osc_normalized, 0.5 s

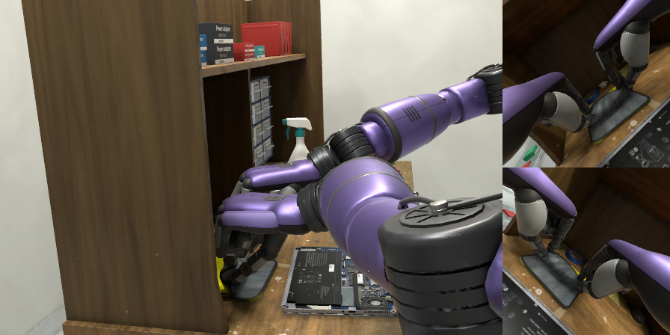R 949 -390 56, 42 16 -90, 84 31 45, 0, tips 26 69 218, 42 91 221, 11 91 219, -18 75 98, -39 74 89. L 933 -227 56, 47 -8 -88, -87 15 -47, 0, tips 26 -65 218, 29 -90 220, 11 -79 109, -18 -75 98, -39 -73 89. Camera 598 770 502, 27 -94 -22, -96 -26 -6

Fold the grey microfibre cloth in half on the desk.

[0.217, 0.000, 0.292, 0.000, 0.000, 0.000, 1.00, 0.000, 0.000, 0.000, 0.000, 0.000, 0.000, 0.000, 0.000, 0.000, 0.000, 0.000, 0.000, 0.000, 0.000, 0.000, 0.310, 0.005, 0.315, 0.000, 0.000, 0.000, 1.00, 0.000, 0.000, 0.000, 0.000, 0.000, 0.000, 0.000, 0.000, 0.000, 0.000, 0.000, 0.000, 0.000, 0.000, 0.000]
